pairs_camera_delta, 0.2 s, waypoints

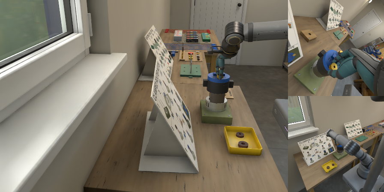R 310 -86 1101, 1 92 40, 9 -40 91, 22, tips 14 22 104, 19 57 106, 3 57 105. Base. Camera 575, -1 -91 -40

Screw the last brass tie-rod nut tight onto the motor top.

position x=+0 y=+1 z=+0 rotation rx=-0.4 ry=-32.9 rz=-14.5 grip=+7 thumb thumb_x=+0 thumb_y=-3 thumb_z=+0 index index_x=+0 index_y=+4 index_z=+0 middle middle_x=+0 middle_y=+3 middle_z=+0 | base forward=+0 left=+0 turn_left=+0.0
